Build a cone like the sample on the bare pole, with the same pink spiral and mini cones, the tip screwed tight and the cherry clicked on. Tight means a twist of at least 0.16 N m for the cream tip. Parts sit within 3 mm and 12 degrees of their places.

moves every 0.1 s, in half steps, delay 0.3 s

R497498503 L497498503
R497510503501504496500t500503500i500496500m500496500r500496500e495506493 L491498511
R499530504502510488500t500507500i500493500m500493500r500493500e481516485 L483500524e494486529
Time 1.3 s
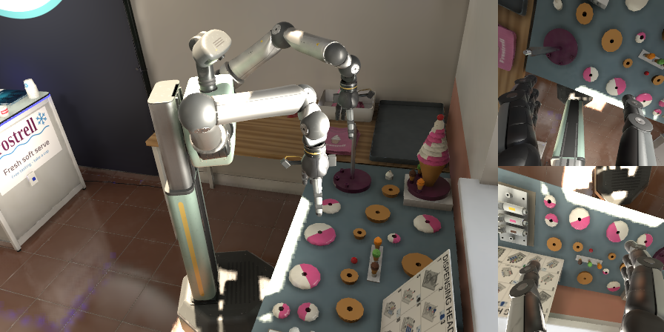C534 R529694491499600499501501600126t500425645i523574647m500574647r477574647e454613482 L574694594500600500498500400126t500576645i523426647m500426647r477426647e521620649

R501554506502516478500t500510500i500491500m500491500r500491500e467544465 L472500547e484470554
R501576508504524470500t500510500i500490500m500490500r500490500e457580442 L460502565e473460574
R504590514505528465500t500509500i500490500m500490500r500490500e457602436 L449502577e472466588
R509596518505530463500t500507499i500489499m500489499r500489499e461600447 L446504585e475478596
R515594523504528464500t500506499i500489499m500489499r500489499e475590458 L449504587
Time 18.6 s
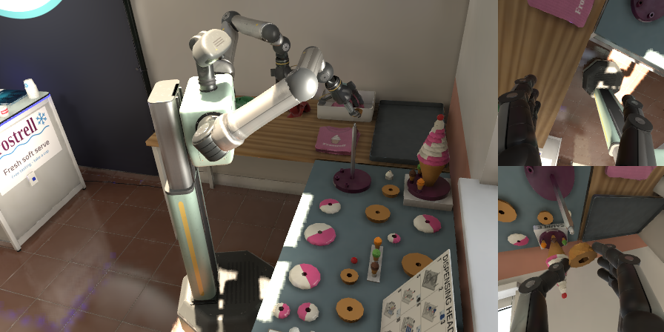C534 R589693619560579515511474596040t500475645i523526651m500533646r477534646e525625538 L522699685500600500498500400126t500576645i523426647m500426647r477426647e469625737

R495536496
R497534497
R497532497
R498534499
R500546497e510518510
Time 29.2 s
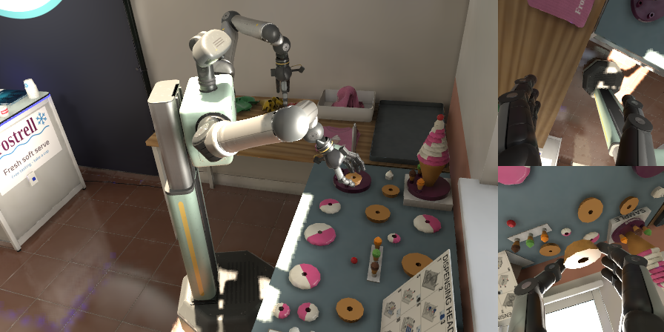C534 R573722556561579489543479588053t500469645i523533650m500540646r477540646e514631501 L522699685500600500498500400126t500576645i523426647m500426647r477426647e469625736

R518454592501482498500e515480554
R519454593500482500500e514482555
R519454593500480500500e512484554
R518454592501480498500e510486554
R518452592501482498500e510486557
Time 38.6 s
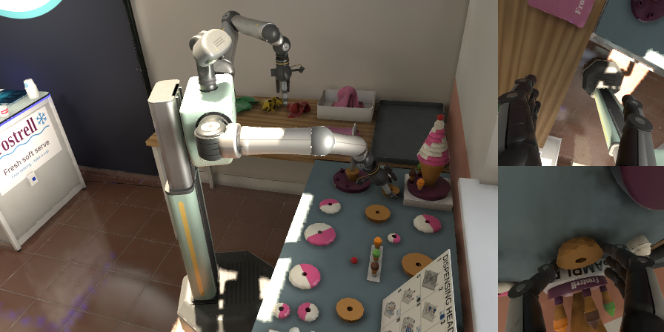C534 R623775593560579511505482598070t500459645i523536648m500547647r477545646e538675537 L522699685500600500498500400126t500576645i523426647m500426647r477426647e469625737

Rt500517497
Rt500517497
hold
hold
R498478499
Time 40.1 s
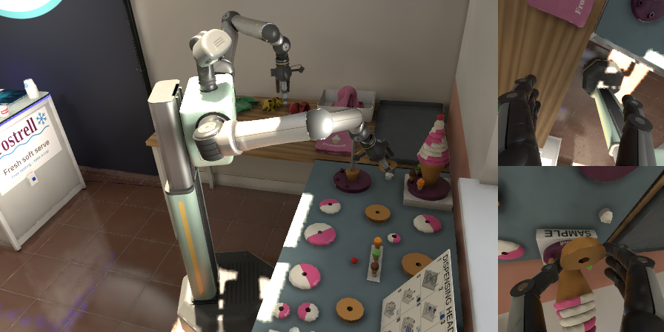C534 R618743597560579514502481598064t500465644i523541649m500546647r477545646e536656531 L522699685500600499498499400126t500576645i523426647m500426647r477426647e469625737

R469398519500494500500
R464402522499494502500
R457406527499494502500e478448511
R448412535500494500500e477448515
R441422540500496500500e479454516
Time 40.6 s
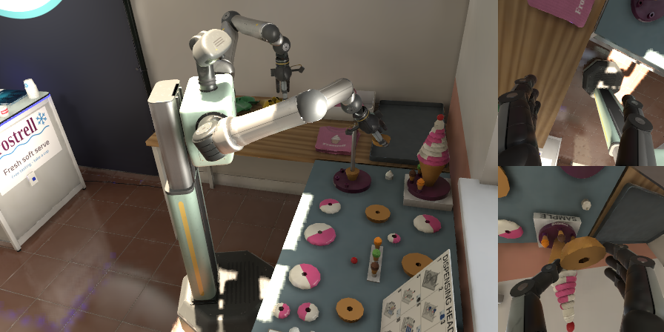C534 R610713603559579517497482598064t500465644i523541649m500546647r477545646e529636529 L522699685500600500498500400126t500576645i523426647m500426647r477426647e469625737

R433436544500496500500e481460520
R432452545500494500500e484468523
R444472537e489480522
R460488524e495490519
R479496513e498496512
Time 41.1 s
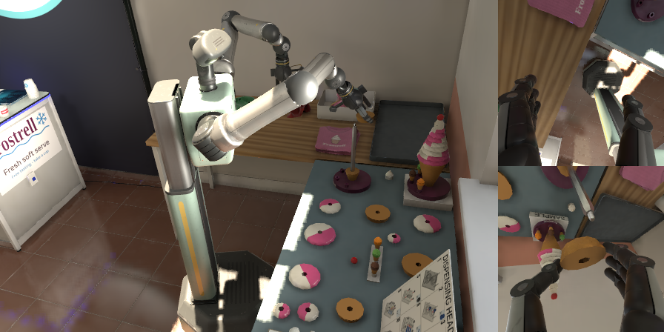C534 R596695614559579519492482598064t500465644i523541649m500546647r477545646e524625532 L522699685500600500498499400126t500576645i523426647m500426647r477426647e469625737

R493498502500498500500
hold
hold
hold
hold
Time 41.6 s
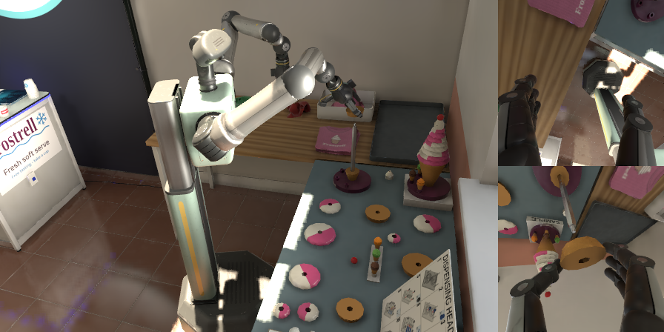C534 R589692619558579520490482598064t500465644i523541649m500546647r477545646e522622536 L522699685500600500498500400126t500576645i523426647m500426647r477426647e469625736

R498518496
R501538493500498500500
R502544491
R501540493500498500500
R497536497
R496532499
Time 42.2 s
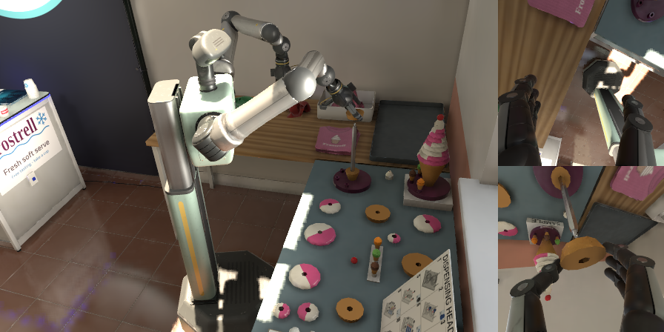C534 R589696619558579521490482598064t500465644i523541649m500546647r477545646e524624535 L522699685500600499498499400126t500576645i523426647m500426647r477426647e469625737

R498532499e509514505
R498534499e509514505
R498546496e513524503
R500562497e517534504
R501580498e522544508
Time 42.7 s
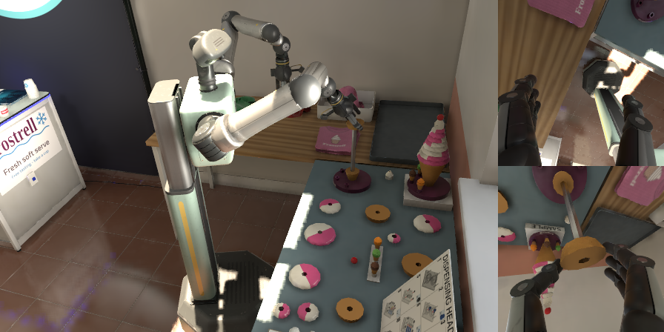C534 R590708618558579521489482598063t500465644i523541649m500546647r477545646e527630535 L522699685500600500498500400126t500576645i523426647m500426647r477426647e469625737

R501594498e524552509
R501598498e524558509
R501600498e522560511
R501602498e520560514
R501598498e519566515
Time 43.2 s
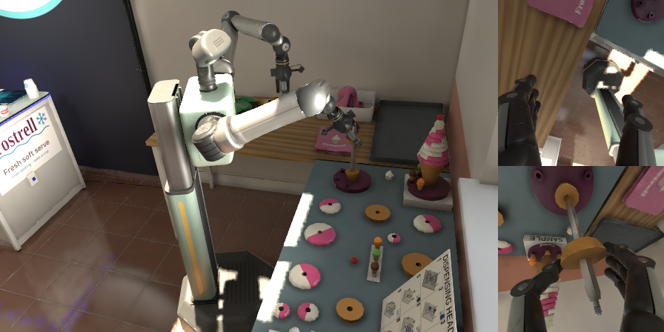C534 R589729618558579521489482598063t500466644i523541648m500546647r477545646e533642537 L522699685500600500498500400126t500576645i523426647m500426647r477426647e469625737

R501582498e514558511
R501564498e508542509
R501544498e505530507
R501528498e504520508
R503512497
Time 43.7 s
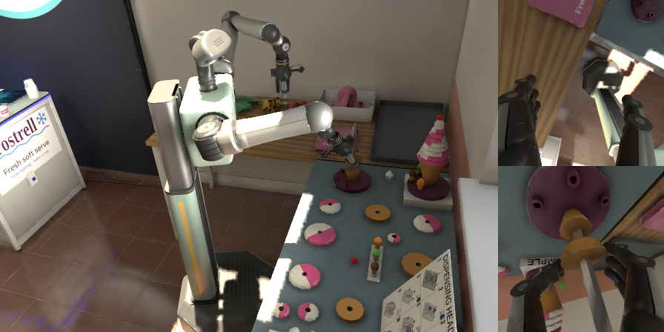C534 R589755618558579521489482598063t500466644i523541648m500546647r477545646e537657540 L522699685500600500498500400126t500576645i523426647m500426647r477426647e469625737

hold
hold
Rt500497501i500486499
R503496500t500499500i500495500
Ri500501500
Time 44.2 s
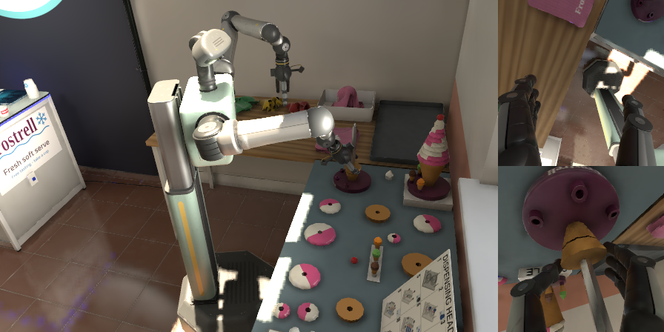C534 R589760618558579521489482598063t500466644i523541648m500546647r477545646e538659541 L522699685500600500498500400126t500576645i523426647m500426647r477426647e469625737

R503496497m500501500r500501500
R501494496t500501500i500502500m500502500r500502500
R495490496i500501500
R481484492t500498500i500503500m500504500r500504500
R463478485t500491500i500507499m500507500r500507500
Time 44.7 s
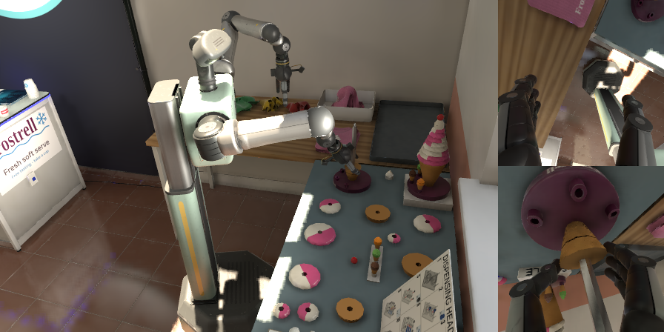C534 R589760618558579521489482598065t500463644i523543648m500547647r477545646e538659541 L522699685500600499498499400126t500576645i523426647m500426647r477426647e469625737

R450472472500504500500t500482500i500512498m500509500r500509500
R443466459500508500500t500483500m500508500r500508500
R449472440500514500500t500489500i500505499m500504500r500504500e491474470
R457484423500520500500t500496500i500500499m500501500r500501500e490476468
R465494410499526502500i500498500m500499500r500498500e491486467
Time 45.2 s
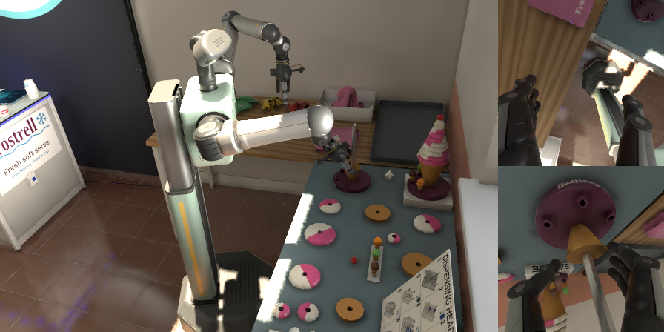C534 R583756615558579521490482598080t500456645i523550648m500554647r477553647e537656537 L522699685500600499498499400126t500576645i523426647m500426647r477426647e469625737

R473500403499530502500i500497500m500498500e491490464
R477506399500534500500m500497500r500497500e493496468
R478508394498536499500m500497500r500497500e493500468
R480508395497534500500m500497500e491500467
R481508397499534502500m500497500e489502466
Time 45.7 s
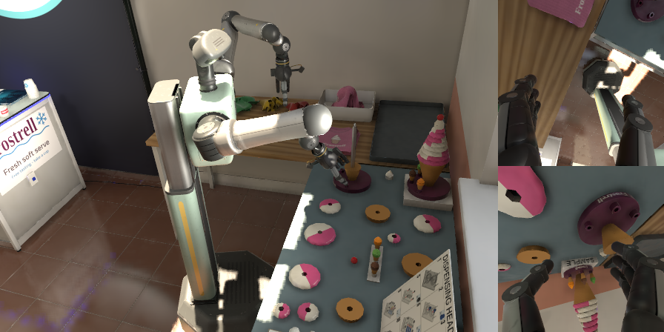C534 R571752594561579509510482598092t500447645i523554647m500557647r477555647e534650527 L522699685500600499498499400126t500576645i523426647m500426647r477426647e469625737

R481506394500534500500e486500460
R479508393497534500500e486502460
R480508395497534500500e484504456
R481508397500536500500e481504456
R481508397500536500500e478502454
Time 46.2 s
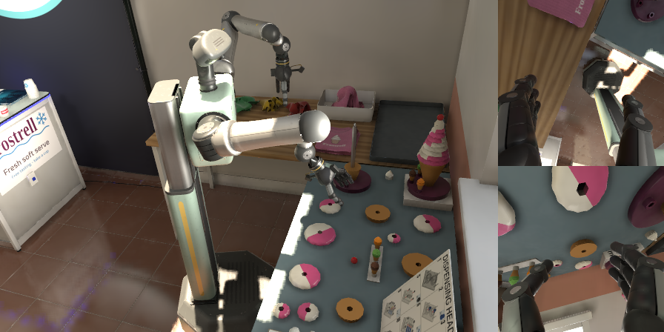C534 R566754565560579489540482590089t500446645i523552647m500553647r477553647e530650516 L522699685500600499498499400126t500576645i523426647m500426647r477426647e469625737

R481508394497534500500e475504448
R481506394497534500500e472506449
R481508397500534500500e468508448
R480508395500534500500e462508443
R481508397500534500500e459508446
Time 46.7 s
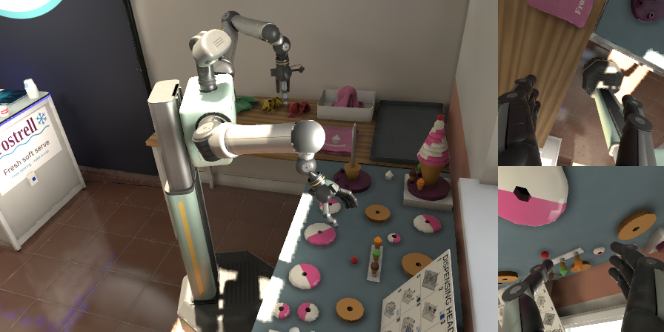C534 R560756535553579469567483572088t500446645i523552647m500552647r477553647e524651503 L522699685500600499498499400126t500576645i523426647m500426647r477426647e469625737

R481506397499534502500e456510446
R483506395499534502500e455508450
R481508397500534500500
R481508394498534499500
R481506397498532499500
